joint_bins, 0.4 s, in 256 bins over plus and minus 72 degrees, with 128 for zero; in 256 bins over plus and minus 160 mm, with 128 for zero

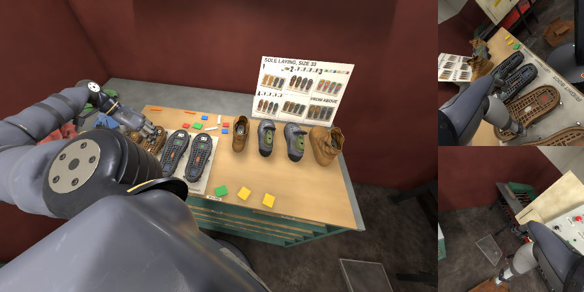R joints 74 91 -49 127 73 -91 57, 422 -421 364, 0 0 -100, 91 -42 0, 96, tips 15 -12 123, 21 106 124, 4 106 125, -13 107 122, -28 104 102. L joints 106 131 -112 97 115 -82 -96, 176 571 131, 2 3 -100, -52 85 1, 92, tips 16 8 124, 20 -101 126, 4 -97 125, -12 -100 122, -28 -100 104. Torso joints 800. Base. Head 45 53. Camera 102 52 642, 42 42 -80, 70 -71 0

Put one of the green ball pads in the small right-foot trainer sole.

128 128 128 128 128 128 128 255 128 128 128 128 128 128 128 128 128 128 128 128 128 128 128 128 128 128 128 128 128 128 190 127 130 127 125 126 127 130 163 89 130 171 84 133 177 93 128 128 128 128 128 128
